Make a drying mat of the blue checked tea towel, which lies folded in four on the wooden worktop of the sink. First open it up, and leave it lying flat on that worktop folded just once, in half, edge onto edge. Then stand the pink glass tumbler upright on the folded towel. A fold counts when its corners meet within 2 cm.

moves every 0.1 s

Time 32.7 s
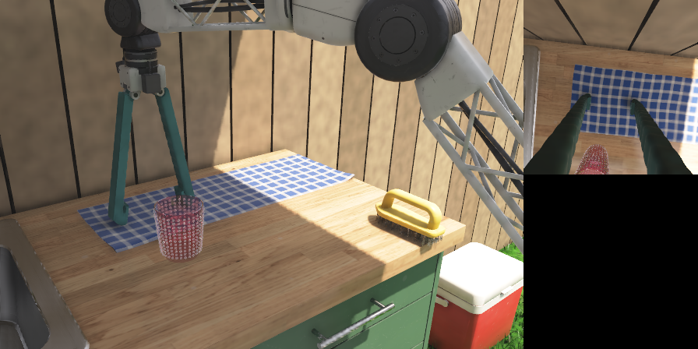C522 R439619495500600500581500559130e552517431

R478503483
R484503488
R490503493
R495503497
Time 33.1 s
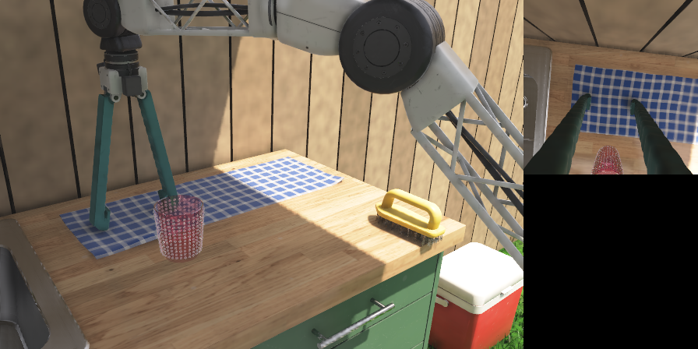C522 R433619490500600500581500559130e547520430

hold
hold
hold
R502493498
R503484496500500500505
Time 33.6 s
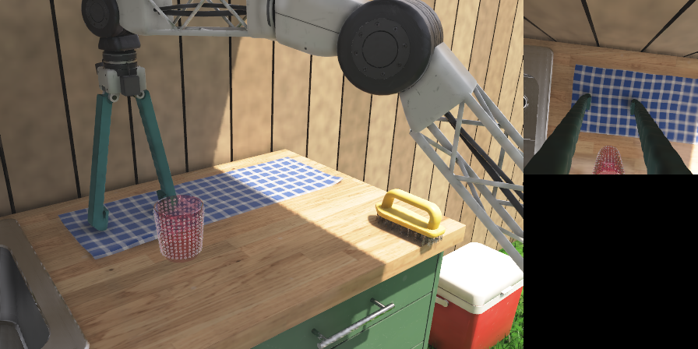C522 R432619489500600500581500559130e547520429

R505470494
R506460494
R507450494
R507448493
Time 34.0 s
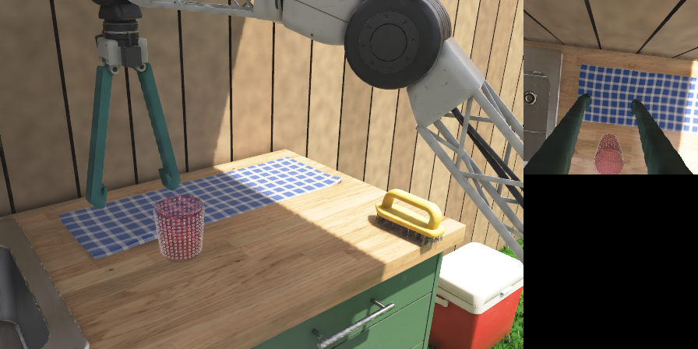C522 R435602487499600501581500559135e549518428

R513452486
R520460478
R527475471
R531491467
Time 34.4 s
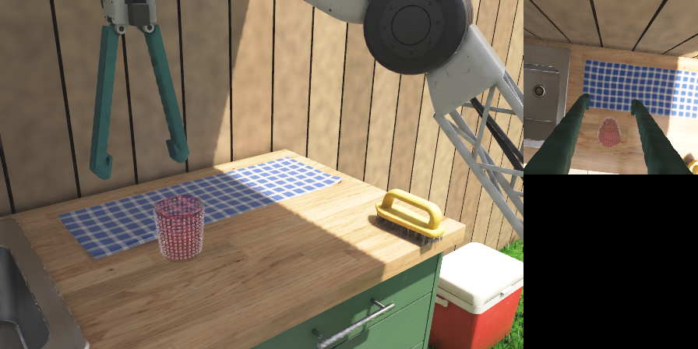C522 R442586478499600501581500559135e556510422

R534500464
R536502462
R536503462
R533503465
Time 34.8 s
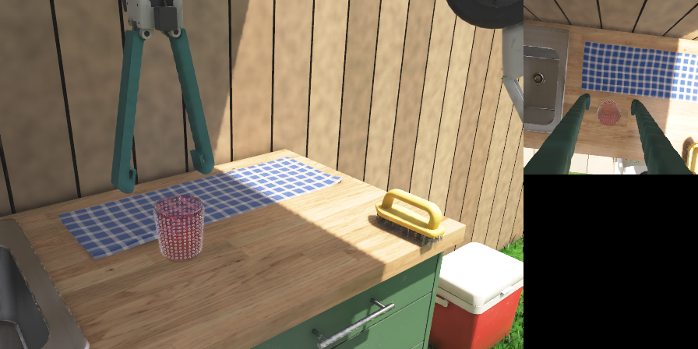C522 R457587463499600501581500559135e575494409

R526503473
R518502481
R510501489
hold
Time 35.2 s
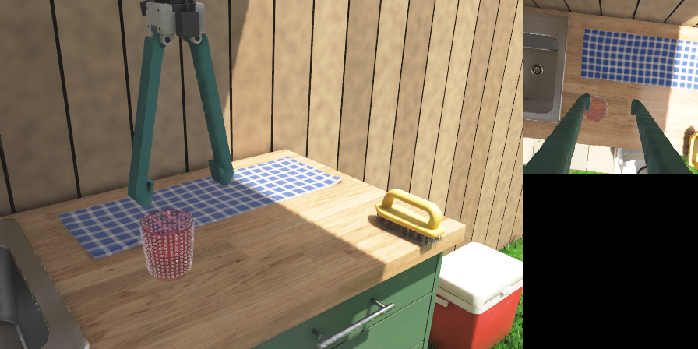C522 R466588454499600501581500559135e585488403

hold
hold
R498500494
R496501486
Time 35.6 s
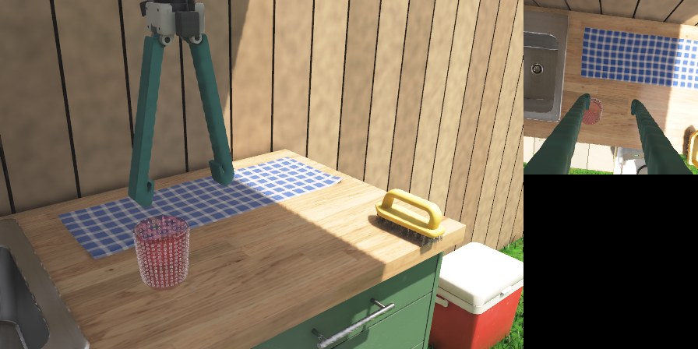C522 R466588453500600500581500559135e584488403

R493503476
R491504470
R490504467
R491503468
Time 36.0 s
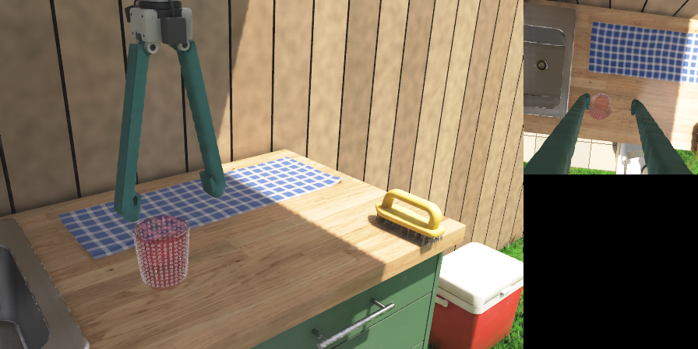C522 R462590441500600501581499559135e584488398

R493502475
R496502483
R498501492
hold
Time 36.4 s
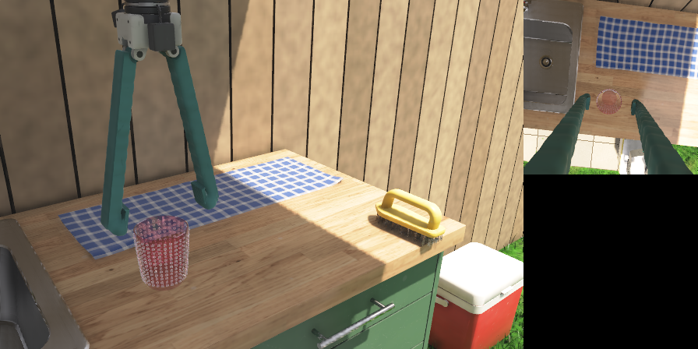C522 R460591433500600501581499559135e583488395

hold
hold
R500506497
R500513495
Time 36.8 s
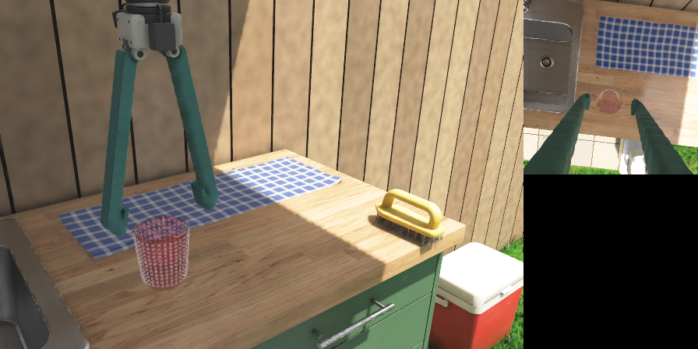C522 R460591433500600500581500559135e583488395

R500521495
R500525497
R500528499
R500527500
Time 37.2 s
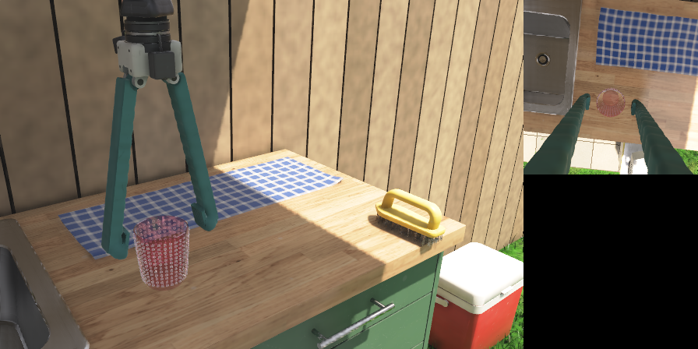C522 R460602432500600500581500559135e583488394

R500521500
R500515500
R501508500
hold
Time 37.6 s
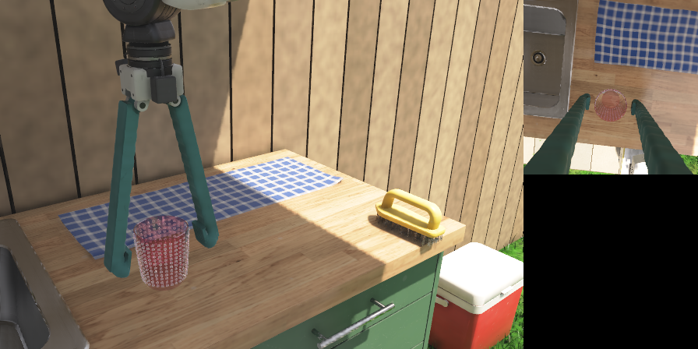C522 R460609432500600500581500559135e582488395

hold
R500499500500500500460
R500500500500500500460
R500500500500500500460
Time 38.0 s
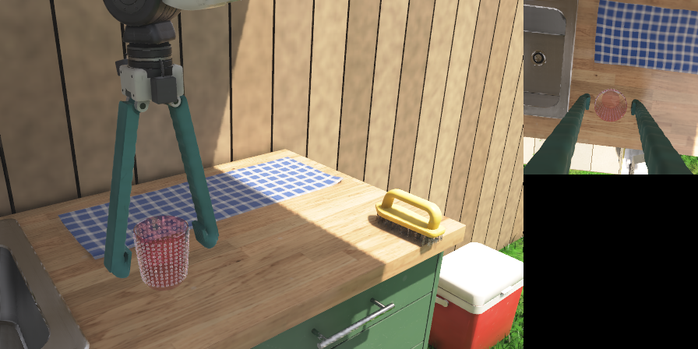C522 R460609432500600500581500559134e582488395

R500500500500500500460
R500499500500500500460
R500499500500500500462
hold
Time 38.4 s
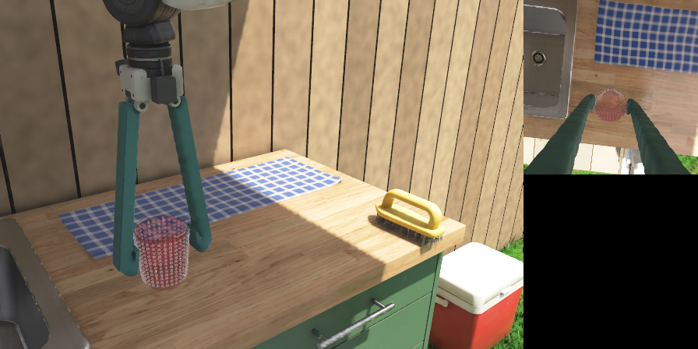C522 R460609432500600500581500559101e582488395

hold
hold
hold
hold
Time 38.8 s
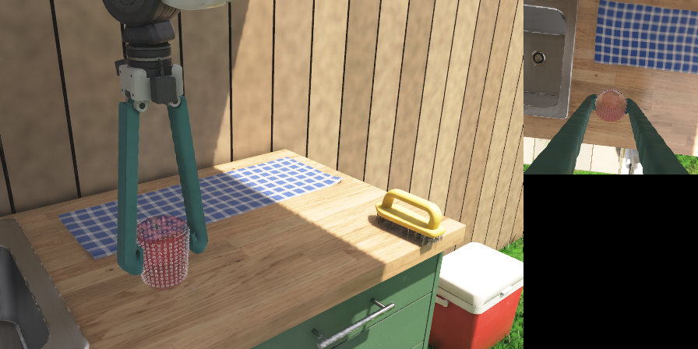C522 R460609432500600500581500559090e582488395

hold
hold
hold
R500496501
R500490502
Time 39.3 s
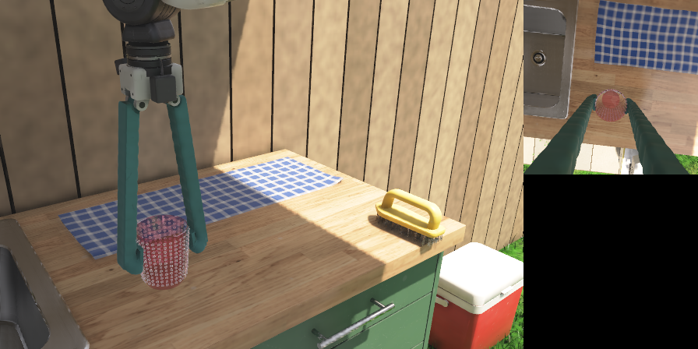C522 R460608432500600500581500559089e582488395

R500484503
R501481503
R500483503
R500486502
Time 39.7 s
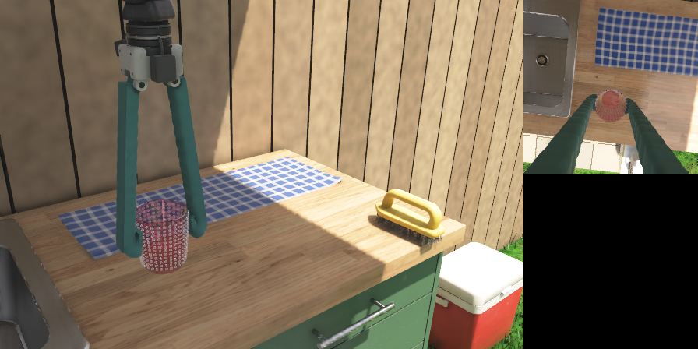C522 R460601433500600500581500559089e583488395

hold
hold
R500499500
hold
hold
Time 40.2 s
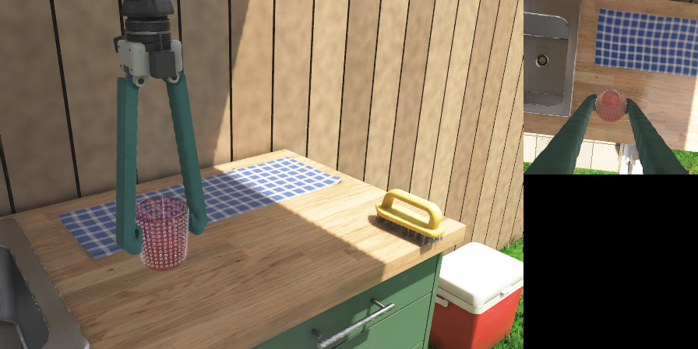C522 R460600433500600500581500559089e583488395

hold
R499499508
R498499518
R498499530
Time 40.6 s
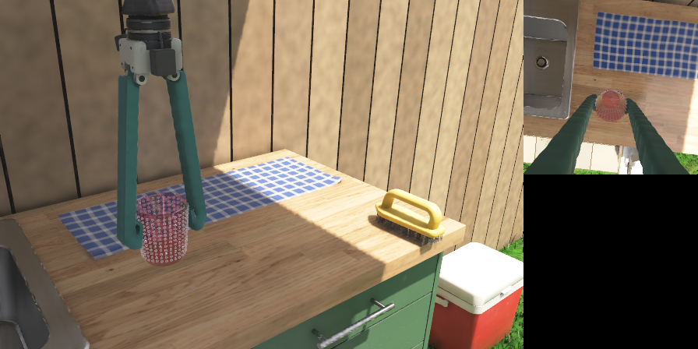C522 R459600437500600500580500559089e581489397

R497499539
R496498546
R495499548
R496498549
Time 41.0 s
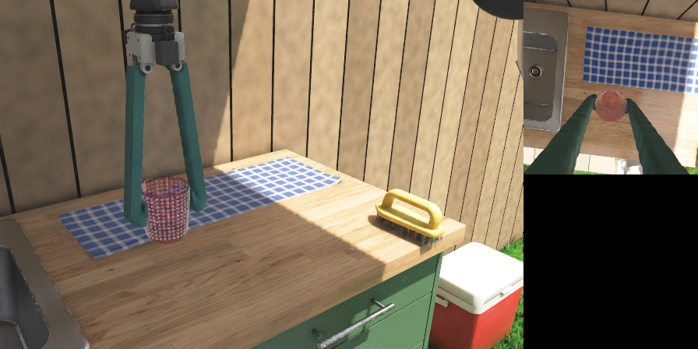C522 R457600457500600499581501559089e576493406

R496499550
R496498550
R495499549
R495499549
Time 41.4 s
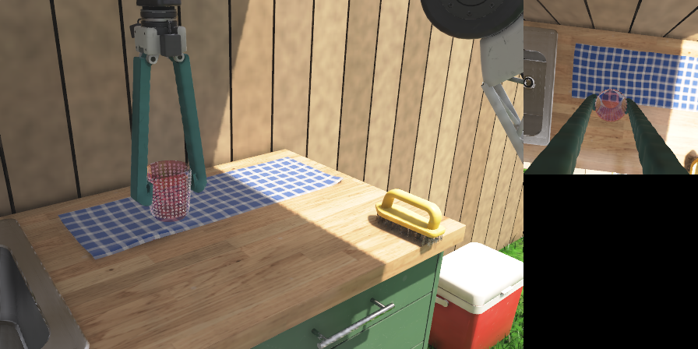C522 R455599478500600499581501559089e569500418

R496499549
R496499548
R496500546
R496505537
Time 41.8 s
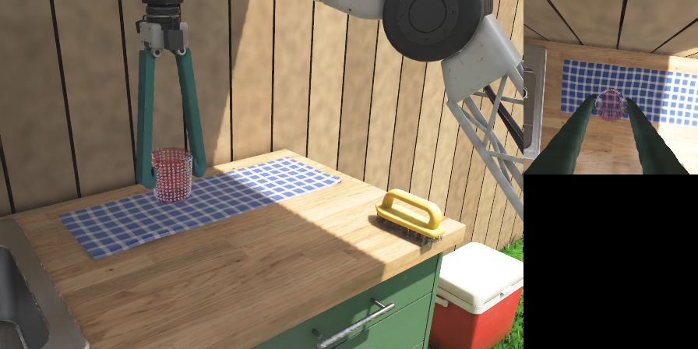C522 R453599498500600499581501559089e562509430

R498510527
R498513514
R499514505
R500509500
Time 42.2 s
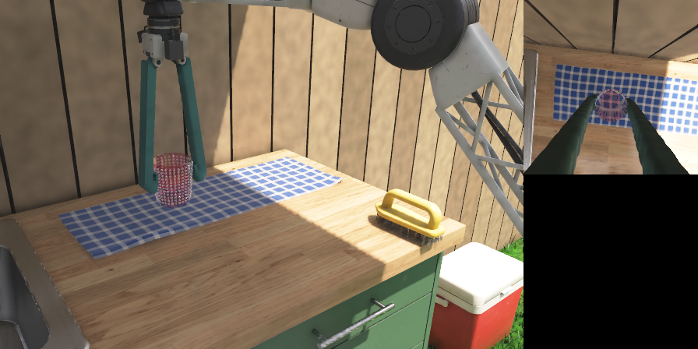C522 R452605503500600500580500559089e559512434

hold
hold
hold
hold
R501501500
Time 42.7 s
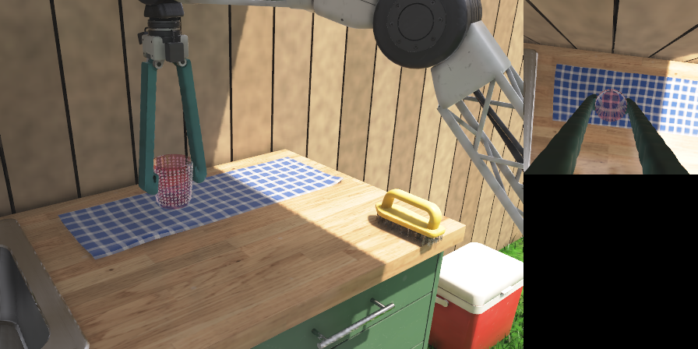C522 R452606503500600500581500559089e560512434

R501503500
R500503500
R500503500
R500504500
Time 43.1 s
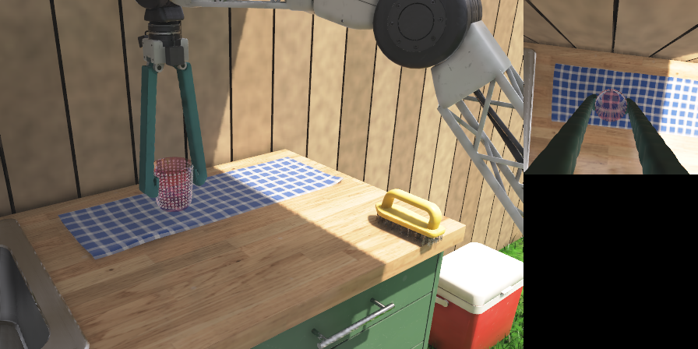C522 R452608503500600500581500559089e560512434

R500504500
R500503500
R500499500
hold
hold
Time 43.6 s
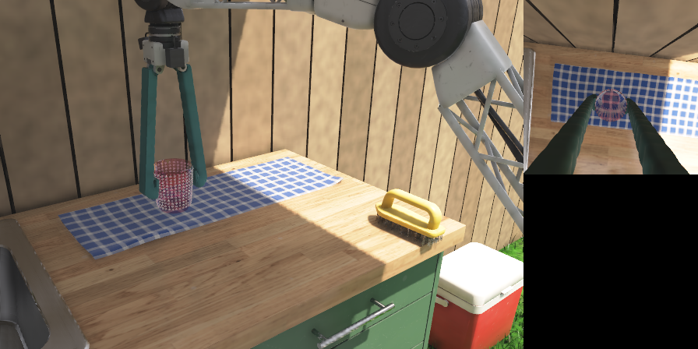C522 R452608503500600500581500559089e560512434

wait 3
R500500500500500500540
R500500500500500500540
R501500500500500500540
R501500500500500500540
R500500500500500500540
R500500500500500500540
R500500500500500500540
R500500500500500500540
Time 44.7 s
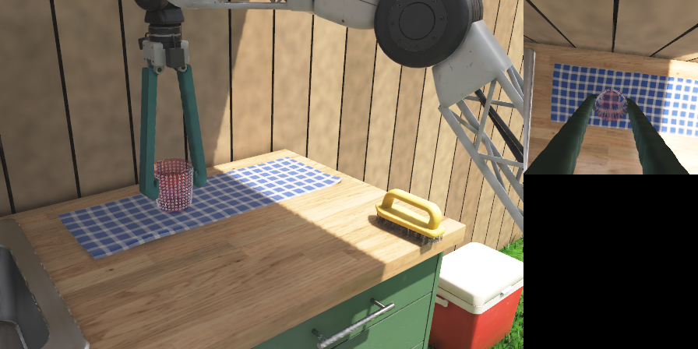C522 R452608503500600500580500559089e560511434

R500500500500500500540
R500499500500500500540
hold
hold
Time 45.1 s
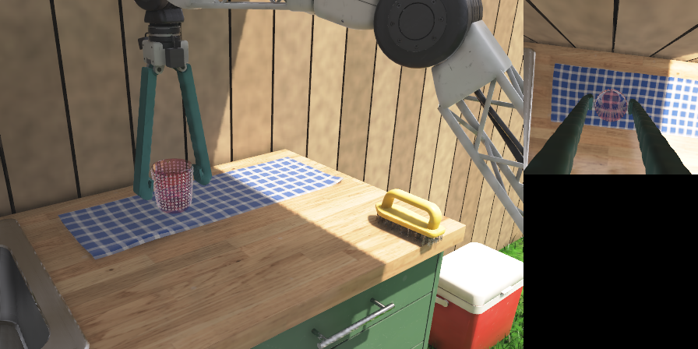C522 R452608503500600500580500559121e560512434

R501500500
hold
R500499500
R500493500
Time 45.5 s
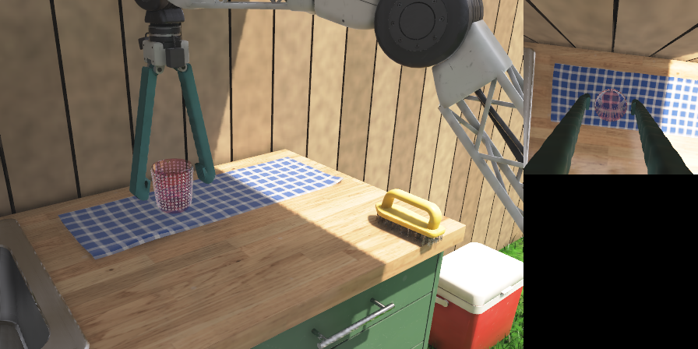C522 R452608503500600500580500559135e560511434

R500485500
R500473500
R501465500
R501457500
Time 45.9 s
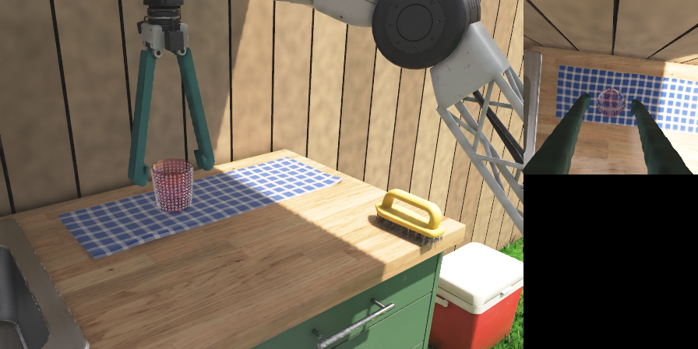C522 R452598503500600500580500559135e559512434

R503453499
R509454494
R517458488
R526463482
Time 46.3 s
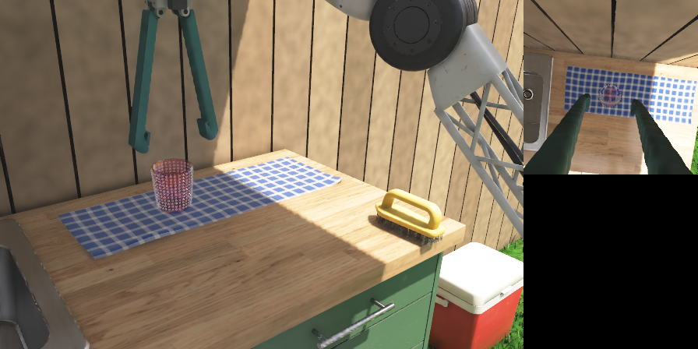C522 R456579501499600501580500559135e560512434

R530468480
R530472480
R525477483
R519482487
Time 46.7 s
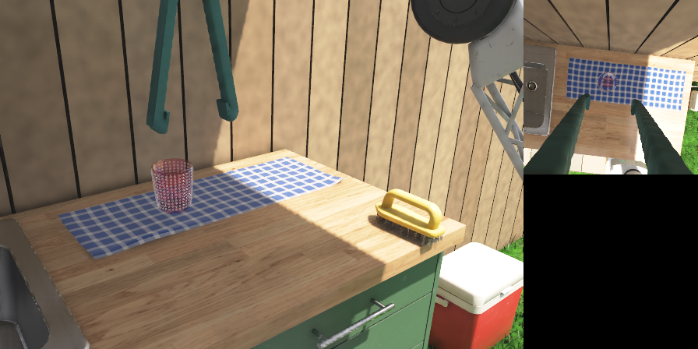C522 R468567493499600501580500559135e571502426

R512488492
R506495496
R502499499
R500500500499500500500
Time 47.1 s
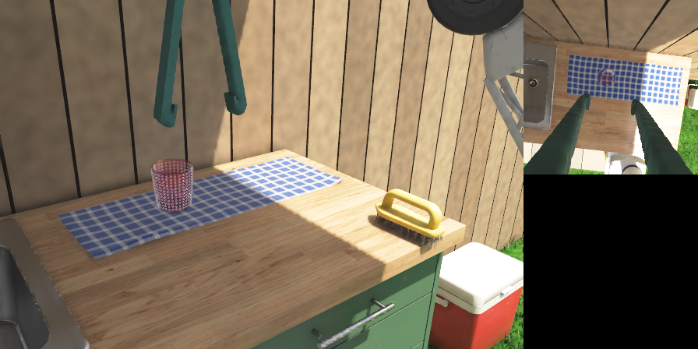C522 R471564491500600500580500559135e574499425

hold
hold
hold
hold
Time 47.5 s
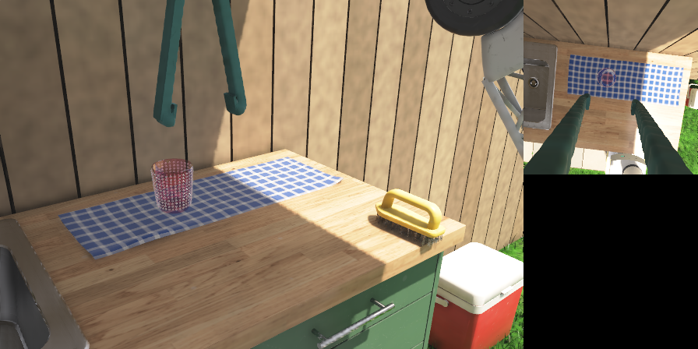C522 R471564491499600500580501559135e574500425

hold
hold
hold
hold
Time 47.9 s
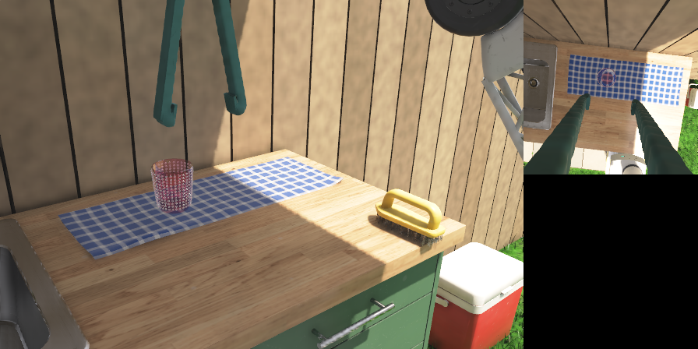C522 R471564491500600500580501559135e574500425

hold
hold
hold
hold
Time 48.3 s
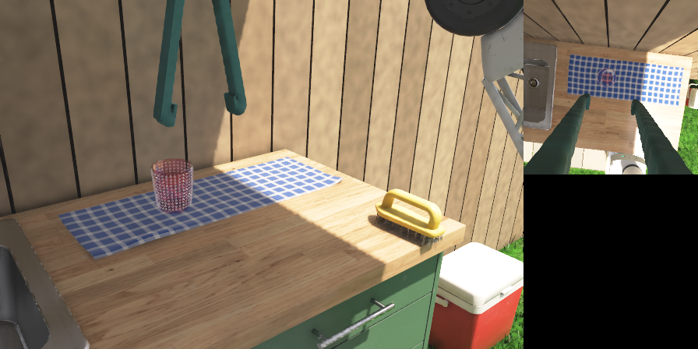C522 R471564491500600500580501559135e574500425

done
